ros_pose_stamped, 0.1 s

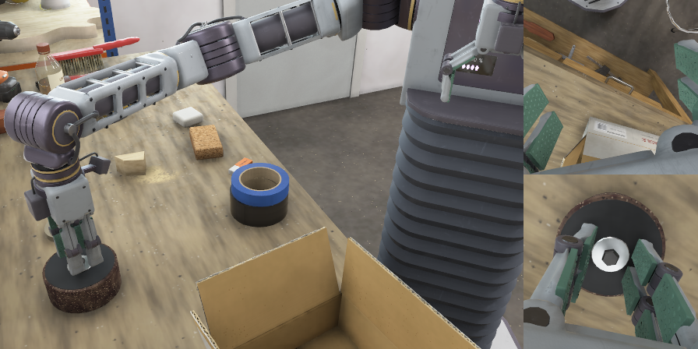R 661 -581 79, -1 0 -100, 50 87 0, 38. L 352 -27 300, 0 0 -100, 0 100 0, 112. Camera 1133 -98 645, -77 -29 -56, -36 93 1
right_pose: {position: {x: 0.6613, y: -0.5807, z: 0.0793}, orientation: {x: -0.259, y: -0.966, z: 0.001, w: 0.005}}
right_gripper: {position: 0.0380}
left_pose: {position: {x: 0.3519, y: -0.0265, z: 0.3000}, orientation: {x: 0.001, y: -1.000, z: -0.001, w: 0.001}}
left_gripper: {position: 0.1120}

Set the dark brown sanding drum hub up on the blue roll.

right_pose: {position: {x: 0.6623, y: -0.5809, z: 0.0723}, orientation: {x: -0.258, y: -0.966, z: 0.001, w: 0.002}}
left_pose: {position: {x: 0.3514, y: -0.0264, z: 0.3002}, orientation: {x: 0.001, y: -1.000, z: 0.000, w: 0.000}}
